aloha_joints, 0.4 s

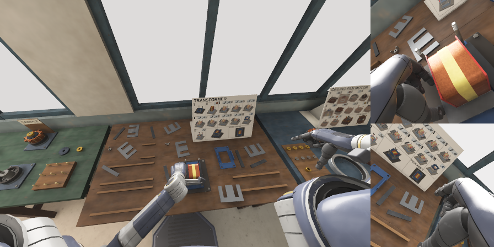R joints 98 44 -31 110 67 -114 -29, 284 -485 1118, 0 0 -100, 100 8 0, 72, tips 15 -12 123, 15 105 124, 6 43 74, -10 40 66, -21 39 60. L joints -41 -7 -11 99 -29 -65 59, 340 -25 834, 1 -10 -100, -100 2 -1, 24, tips 15 -20 125, 15 -74 125, 7 -43 74, -10 -40 66, -21 -39 59. Torso joints 679. Base. Camera 109 -10 1540, 65 -7 -76, -10 -99 0
[-0.722, -0.123, -0.190, 1.729, -0.507, -1.142, 1.022, 0.25, 0.015, -0.020, 0.125, 0.015, -0.074, 0.125, 0.007, -0.043, 0.074, -0.010, -0.040, 0.066, -0.021, -0.039, 0.059, 1.717, 0.772, -0.546, 1.918, 1.166, -1.981, -0.500, 0.75, 0.015, -0.012, 0.123, 0.015, 0.105, 0.124, 0.006, 0.043, 0.074, -0.010, 0.040, 0.066, -0.021, 0.039, 0.060, 0.679, 0.000, 0.000, 0.000]

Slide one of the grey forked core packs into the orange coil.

[-0.727, -0.115, -0.198, 1.723, -0.511, -1.150, 1.032, 0.24, 0.015, -0.020, 0.124, 0.015, -0.073, 0.125, 0.007, -0.043, 0.074, -0.010, -0.040, 0.065, -0.021, -0.039, 0.059, 1.717, 0.772, -0.546, 1.916, 1.165, -1.981, -0.502, 0.74, 0.015, -0.012, 0.123, 0.015, 0.105, 0.124, 0.006, 0.043, 0.075, -0.010, 0.040, 0.066, -0.021, 0.039, 0.060, 0.679, 0.000, 0.000, 0.000]
